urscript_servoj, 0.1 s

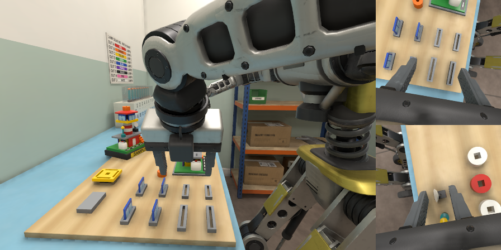R joints 77 79 -97 116 -73 58 -66, 349 -252 48, -1 50 -86, 100 3 0, 36. L joints 100 74 -107 116 -66 63 -55, 379 230 123, 1 -50 -87, -100 -3 0, 72. Torso joints 379. Base. Camera 349 543 274, 8 -97 -22, -100 -8 0
servoj([1.3476, 1.3814, -1.6935, 2.0180, -1.2665, 1.0082, -1.1445]) # right
rq_move(171) # right
servoj([1.7509, 1.2999, -1.8760, 2.0163, -1.1570, 1.1033, -0.9629]) # left
rq_move(89) # left
set_torso([0.379])
set_base([0.000, 0.000, 0.0000])

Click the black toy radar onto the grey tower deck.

servoj([1.3196, 1.3674, -1.7044, 1.9962, -1.2760, 0.9779, -1.1639]) # right
set_base([0.000, 0.000, -0.0003])
